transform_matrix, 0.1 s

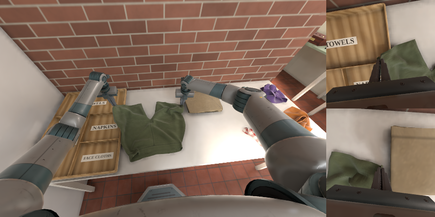R 754 -234 845, 20 -2 -98, -11 -99 0, 2. L 753 290 903, 14 0 -99, 0 -100 0, 4. Base. Head -7 51. Camera 134 -9 1565, 63 -7 -78, -11 -99 0
right matrix: 0.973 -0.110 0.203 0.754 -0.108 -0.994 -0.024 -0.234 0.205 0.002 -0.979 0.845; gripper: 0.002
left matrix: 0.990 -0.001 0.138 0.753 -0.001 -1.000 -0.001 0.290 0.138 0.001 -0.990 0.903; gripper: 0.004
base: 0.000 0.000 0.000
head: -0.114 0.884

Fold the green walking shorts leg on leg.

right matrix: 0.973 -0.095 0.212 0.755 -0.092 -0.996 -0.022 -0.241 0.213 0.002 -0.977 0.821; gripper: 0.000
left matrix: 0.990 -0.001 0.139 0.754 -0.001 -1.000 -0.001 0.288 0.139 0.001 -0.990 0.896; gripper: 0.000
